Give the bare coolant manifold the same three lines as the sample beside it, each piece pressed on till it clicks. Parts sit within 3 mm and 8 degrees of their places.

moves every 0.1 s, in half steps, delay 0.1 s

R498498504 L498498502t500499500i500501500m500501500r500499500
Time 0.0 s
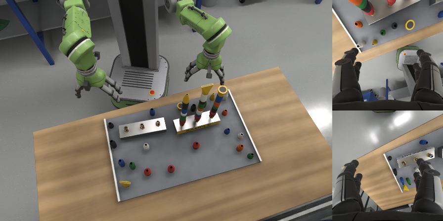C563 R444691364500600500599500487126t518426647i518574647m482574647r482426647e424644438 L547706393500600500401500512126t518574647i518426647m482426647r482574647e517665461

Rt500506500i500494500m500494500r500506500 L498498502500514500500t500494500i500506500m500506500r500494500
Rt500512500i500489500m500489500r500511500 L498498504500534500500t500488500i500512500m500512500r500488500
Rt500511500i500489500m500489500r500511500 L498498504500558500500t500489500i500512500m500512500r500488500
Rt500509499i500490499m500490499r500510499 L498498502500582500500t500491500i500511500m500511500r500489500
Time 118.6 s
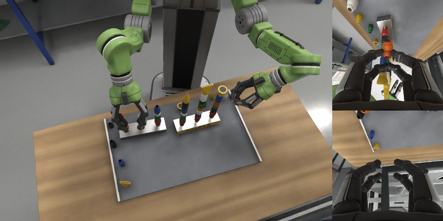C563 R475675325511586450598498519029t518478647i518522647m482522646r482478647e479665419 L571689359434575493511500401009t518511644i518487645m482495645r482504645e589666433

R460496476 L462402468500488500500t501480490i500534479m500532478r500468478e502480458
R480502484500498502500 L450408468500488500500t500486494i500526486m500525485r500475485e496484460
R492500494e496496490 L436416472500486498500t500486494i500526487m500524486r500476486e490488460
Re500494500 L424424476500484498500e482488466
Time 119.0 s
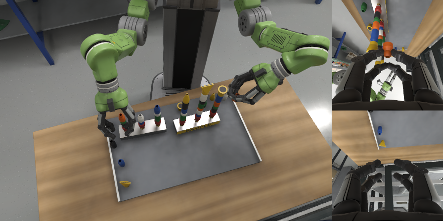C563 R469674321511586450598500521029t518478647i518522647m482522646r482478647e476663415 L560669351436576487520500402010t518513645i518487645m482495645r482505645e588661424

Re502496502 L412438483500482498500e474494470
R500498504 L404450487500482498500t500481490i500530483m500529481r500470480
L396466489500484498500t500477487i500535478m500534476r500466475
L392476491500486498500t500473484i500539473m500538470r500462470
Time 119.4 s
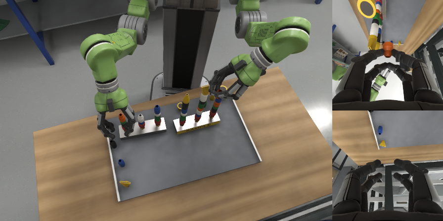C563 R469674321510586450598500520029t518478647i518522647m482522646r482478647e476663415 L540659347440578480532500405009t518513645i518487645m482495645r482505645e581660418

L392492493500488498500t500471482i500543468m500542465r500458465
L392504495498488500500t500468479i500547463m500545460r500455460
L392518499498490500500t500467478i500548460m500546458r500454457
L396530501500492500500
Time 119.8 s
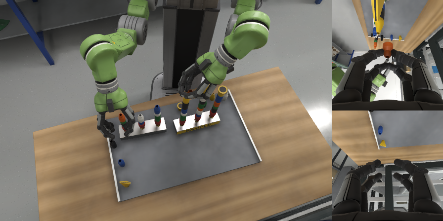C563 R469674321510586450598500520029t518478647i518522647m482522646r482478647e476663415 L519658346443578476539500408009t518512644i518487645m482496645r482504645e574661415

L400542499
L406554499498498502500
L414566499
L422576498496500502500
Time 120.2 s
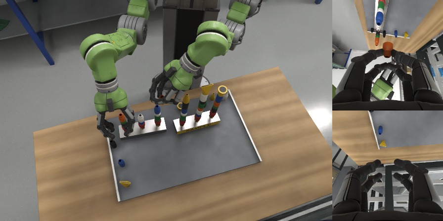C563 R469674321510586450598500520029t518478647i518522647m482522646r482478647e476663415 L495670345444579475542501409008t518511644i518487645m482496645r482504645e562667414

L434586496496502504500
L448590496496504504500
L464584496498504504500
L480574498
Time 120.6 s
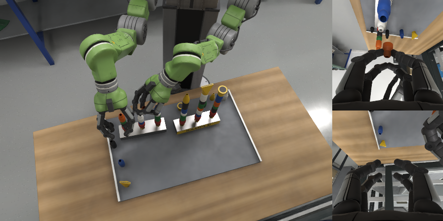C563 R469674321510586450598500520029t518478647i518522647m482522646r482478647e476663416 L482687344441577475539501408008t518511644i518487645m482496645r482504645e559674416

L494556500498502502500t500468479i500549459
L502534502
L504516502t501470481i499547462m500544461r500456460
Lt501475487i499541471m500538470r500461470
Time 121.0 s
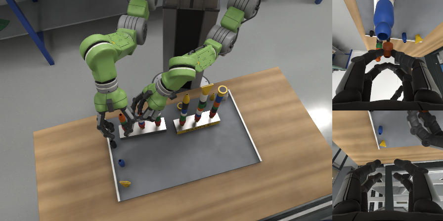C563 R469674321510586450598500520029t518478647i518522647m482522646r482478647e476663415 L481696344440576475539500408008t518511644i518487645m482496645r482504645e560678417

Lt501481491i499535478m500532478r500468478
Lt500487495i499527485m500524485r500475485
Li499526486m500524486r500476486
Li499526486
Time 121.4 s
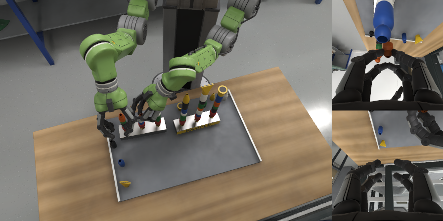C563 R469674321510586450598500520029t518478647i518522647m482522646r482478647e476663415 L481696344440576475539500408010t519513645i518487645m482495645r482505645e560678418

hold
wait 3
R504498502
L504498502
hold
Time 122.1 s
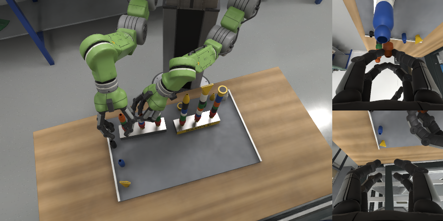C563 R469674321510586450598500520029t518478647i518522647m482522646r482478647e476663415 L481696344440576475539500408010t518514646i518487645m482495645r482505645e560678418

hold
hold
L494502514498500498500e500492510
L488506524498500496500e498494516
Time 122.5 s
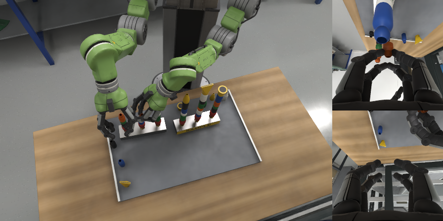C563 R469674321510586450598500520029t518478647i518522647m482522646r482478647e476662416 L481696345441577475539500408010t518514646i518487645m482495645r482505645e560677418

L488508526498500496500e496500514
L494510520498500496500e496506510
L498508510e498504506
L500512504e500504502
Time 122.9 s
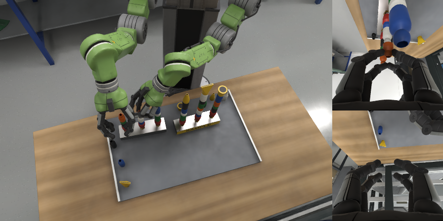C563 R469674321510586450598500520029t518478647i518522647m482522646r482478647e476662416 L479698348443578474539497408010t518514646i518487645m482495645r482505645e560678421

L502516502e502504502
L504518502e502506504
L504518502e504508504
L504520504t500482492i499528485m500527484r500473483e502508504
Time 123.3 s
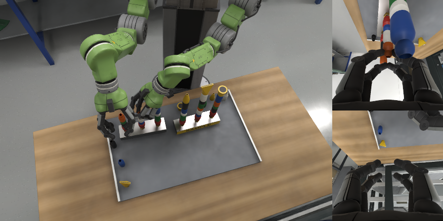C563 R469674321510586450598500520029t518478647i518522647m482522646r482478647e476662416 L479701348443578474539497408010t518514646i518487645m482495645r482505645e560679422

Re500498498 L504526502t500478489i499532480m500532478r500468478e504510502
L506530502t501475486i499537476m500536473r500464473
Lt501471482i500540472m500540468r500460468
L504528500t501468479i500544467m500543463r500457462
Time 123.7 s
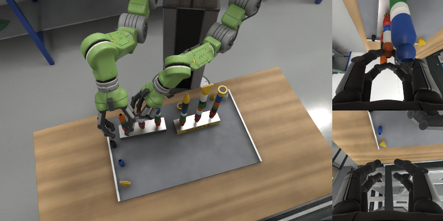C563 R470674321510586450598500520029t518478647i518522647m482522646r482478647e476662416 L479702349442577473539497408009t518513645i518487645m482495645r482504645e560680422

Lt501465476i500547461m500546457r500454456
hold
L504524502t501473484i500540474m500538471r500462470
L502512502t500491496i500516494m500515493r500485493
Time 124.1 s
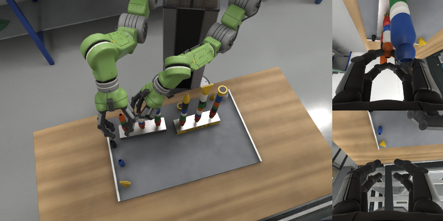C563 R470674321510586450598500520029t518478647i518522647m482522646r482478647e476662416 L479702348442577474539498408009t518512644i518487645m482496645r482504645e560679421

L498500502t500501500i500500501m500500501r500500501
L498498502t500502500i500499500m500499500r500501500
L500498502t500501500i500498500m500499499r500501499
Lt500501500i500498500m500499499r500501499
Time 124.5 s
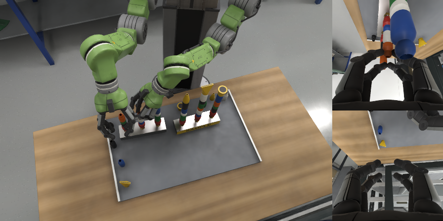C563 R469675321510586450598500520029t518478647i518522647m482522646r482478647e476662416 L478701348443578474539498408014t518515645i518485645m482493646r482507646e560679421

Lt500506500i500494500m500493499r500506499
Lt500510501i500491500m500487500r500513500
Lt500509501i500492501m500487501r500513501
Lt500503501i500497501
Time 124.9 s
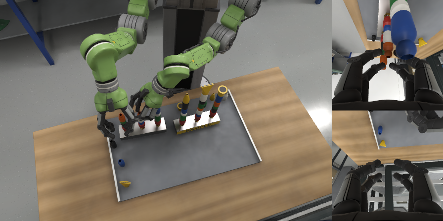C563 R469674321510586450598500520029t518478647i518522647m482522646r482478647e476662416 L478701348443578474539497408030t518523646i518477646m482483646r482517646e560679421

Lt500499501i500501501r500505501
L502494502
L502488502
L502480502m500499500
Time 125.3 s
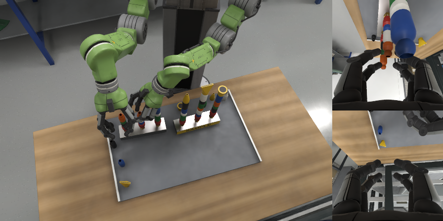C563 R469674321510586450598500520029t518478647i518522647m482522646r482478647e476662416 L479700348443578474539497408028t518523647i518478647m482479646r482522647e560679421

L502474502
L508466504500496500500
L516462506502490498500
L530460512504484494500
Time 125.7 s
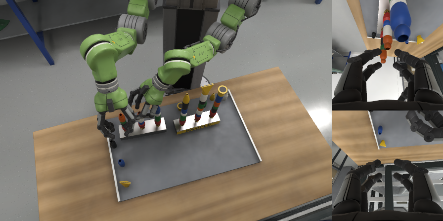C563 R469674321510586450598500520029t518478647i518522647m482522646r482478647e476662416 L480694349444578472542498409028t518523647i518478647m482478646r482522647e559677421

L544458520504476492500
L556462528506470490500
L564468534508466490500
L570476542508466490500
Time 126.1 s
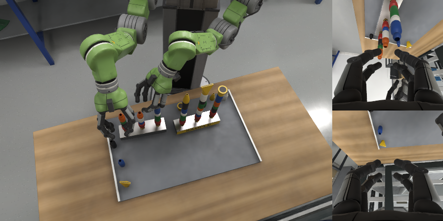C563 R469674321510586450598500520029t518478647i518522647m482522646r482478647e476662416 L492686353456583465560498420028t518523647i518478647m482478646r482522647e562675426

L574484548508464492500
L578494552508464492500
L580502558510464492500
L578512562512464492500
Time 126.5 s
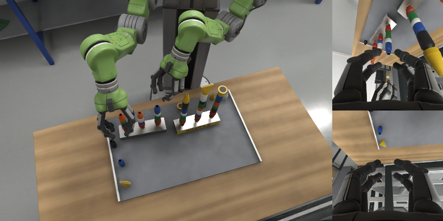C563 R469674321510586450598500521029t518478647i518522647m482522646r482478647e476662416 L508684364470587460578498438028t518522647i518478647m482478646r482522647e570674436

L576520562512464494500
L574530562512466494500
L570536560512466494500
L564544556514464494500
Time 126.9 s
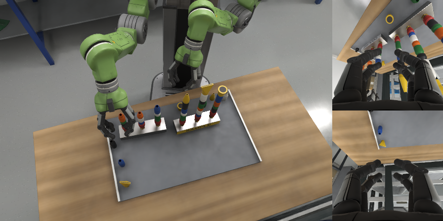C563 R469674321510586450598500521029t518478647i518522647m482522646r482478647e476662416 L524690377483591461592500460028t518522647i518478647m482478646r482522647e580675447

L558548550516466494500
L550550542516468496500
L542548532514472498500
L532542522510478498500
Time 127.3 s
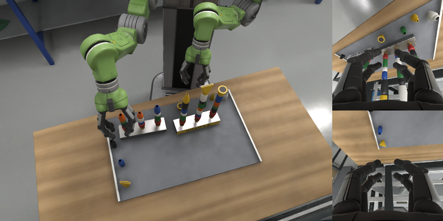C563 R470674321510586450598500520029t518478647i518522647m482522646r482478647e476662416 L535699385493594467598500480028t518522647i518478647m482478646r482522647e587674454

L522538516508482498500
L514530510506490498500
L506520506504496500500
L502510504502498500500
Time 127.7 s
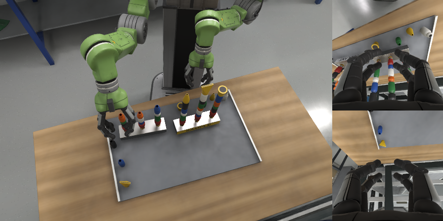C563 R470674321510586450598500520029t518478647i518522647m482522646r482478647e476662416 L539707387497596472600500491028t518522647i518478647m482478646r482522647e590675457

hold
hold
hold
B500499501
B500496503
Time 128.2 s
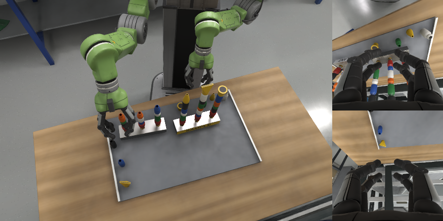C563 R470674321510586450598500520029t518478647i518522647m482522646r482478647e476662416 L539708388498596473600500492028t518522647i518478647m482478646r482522647e590675457

B499490506
B499485509
B499480513
B499475516
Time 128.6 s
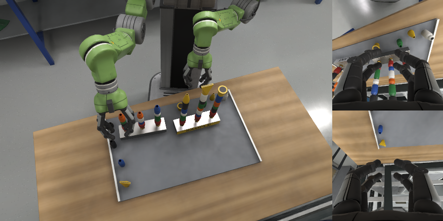C563 R468674320511586450597500523029t518478647i518522647m482522646r482478647e472662415 L536708389498596473600500495028t518522647i518478647m482478646r482522647e585675460

B498469519
B498465522
B498461525
B498457527
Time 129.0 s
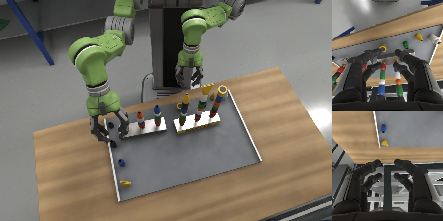C563 R464674318515586451596500529029t518478647i518522647m482522646r482478647e461662413 L527708391500596473600500501028t518522647i518478647m482478646r482522647e571675465

B498453529
B498449532
B498446534
B497443536
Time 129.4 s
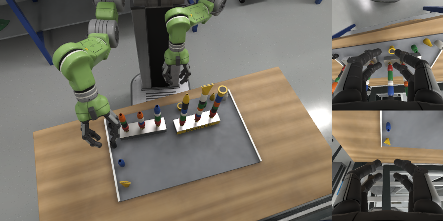C563 R457674314519586453592500538029t518478647i518522647m482522646r482478647e446662408 L513708392503596473599500511028t518522647i518478647m482478646r482522647e550675470

B497440538
B498437540
B498436540
B497435541
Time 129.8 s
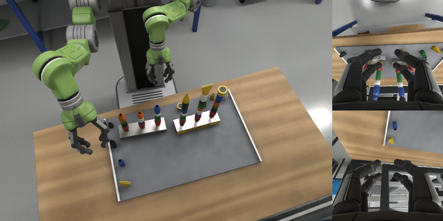C563 R450674308525586455587500549029t518478647i518522647m482522646r482478647e428662400 L496708393506596473598500522028t518522647i518478647m482478646r482522647e524675474

B497433542
B498432543
B498432543
B498432543
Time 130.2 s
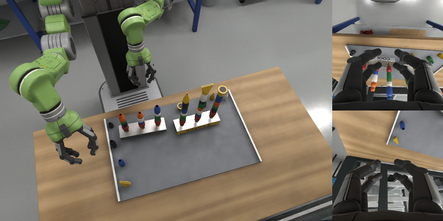C563 R443674301530586459580500560029t518478647i518522647m482522646r482478647e409662390 L478708391509596474594500534028t518522647i518478647m482478646r482522647e495675475

B498433542
B498434542
B498435541
B497436540
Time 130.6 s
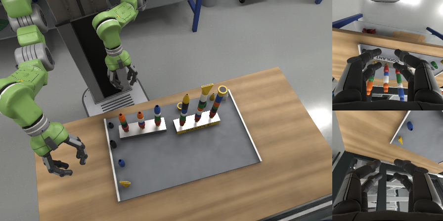C563 R437674293535586463572500569029t518478647i518522647m482522646r482478647e392662377 L460708387513596476589500546028t518522647i518478647m482478646r482522647e466675473

B497438539
B498441537
B498444535
B498447534
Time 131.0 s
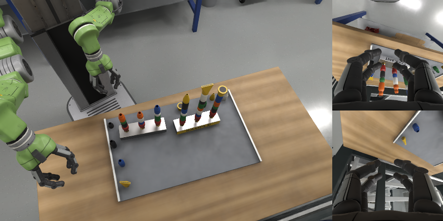C563 R432674285539586467564500577029t518478647i518522647m482522646r482478647e378662364 L444708381515596477583500556028t518522647i518478647m482478646r482522647e441675467

B498450532
B498454529
B498458526
B498462524
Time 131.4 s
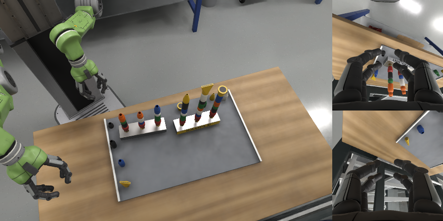C563 R429675280542586471557500582029t518478647i518522647m482522646r482478647e371662355 L434708376517596479578500562028t518522647i518478647m482478646r482522647e426675462

B498467521
B498472518
B498476515
B499481512
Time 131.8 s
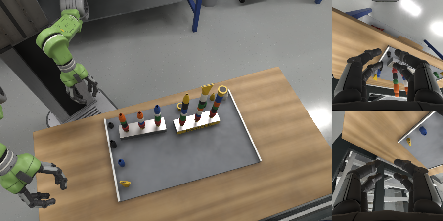C563 R427674275544586474552500585029t518478647i518522647m482522646r482478647e363662345 L426708371519596480574500567028t518522647i518478647m482478646r482522647e410675456

B499486509
B500492505
B500497502
hold
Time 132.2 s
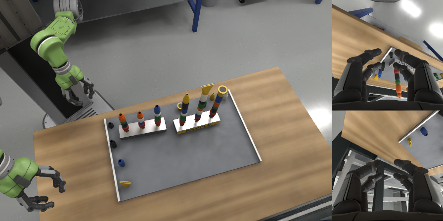C563 R427674273544586474550500586029t518478647i518522647m482522646r482478647e361662343 L424708370519596480573500569028t518522647i518478647m482478646r482522647e407675455

hold
hold
hold
hold
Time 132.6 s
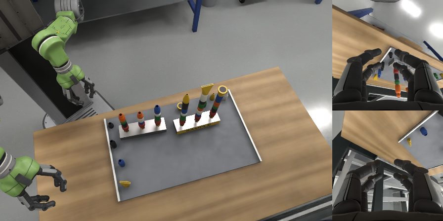C563 R428674274544586474550500586029t518478647i518522647m482522646r482478647e361662342 L425708370519596480573500569028t518522647i518478647m482478646r482522647e407675455

hold
hold
hold
R502504508 L508496502
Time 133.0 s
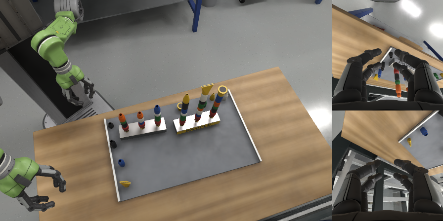C563 R427674274544586474550500586029t518478647i518522647m482522646r482478647e361662342 L424708370519596480573500569028t518522647i518478647m482478646r482522647e407675455

R506514516 L520492500500498500500
R514532530500498502500 L542496500498496498500
R526546544502496502500 L564500500496494496500
R538554560502492504500 L584506501496492496500
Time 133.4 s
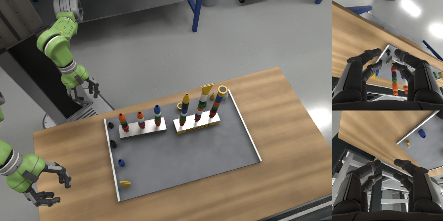C563 R431681280544587475549500587029t518478647i518522647m482522646r482478647e361666346 L433707370520596480571500570028t518522647i518478647m482478646r482522647e406676453

R546556572504490506500 L596508501496490496500
R548554580504490508500 L600512503494490494500
R549552584504488508500 L602512505494490492500
R547550586502488506500 L600514507494490492500
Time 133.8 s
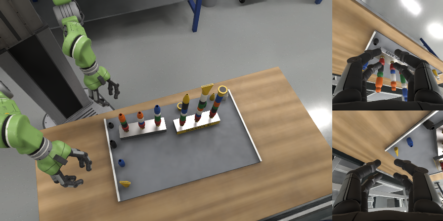C563 R441693296540590481542500591029t518478647i518522647m482522646r482478647e364671353 L455710370524594478566501575028t518522647i518478647m482478646r482522647e406679448

R543552586504488506500 L600514509494490490500
R537552586502490504500 L600514509494490490500
R533556586502490504500 L600512509494492492500
R529560582502490502500 L600512509496492492500
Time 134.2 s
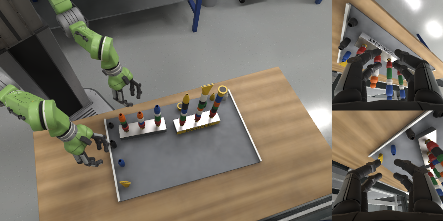C563 R450705314538591485535501594029t518478647i518522647m482522646r482478647e365675361 L477713371530592476561501579028t518522647i518478647m482478646r482522647e411682442

R524562578502492500500 L600514509496490490500
R518558566500494498500 L598514509494490490500
R510550550500494498500 L598514511494492492500
R504538532 L598512511496492492500
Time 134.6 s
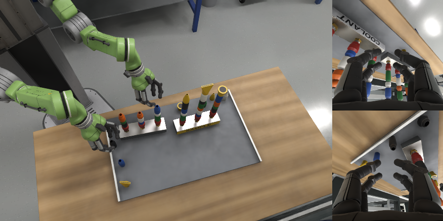C563 R455718328538592487530501595029t518478647i518522647m482522646r482478647e362680366 L499716373536590475556501583028t518522647i518478647m482478646r482522647e419683436

R500524516 L600512511496492492500
R498510504 L600512511496492492500
L598512509496492492500
R498498500 L598512509496494492500
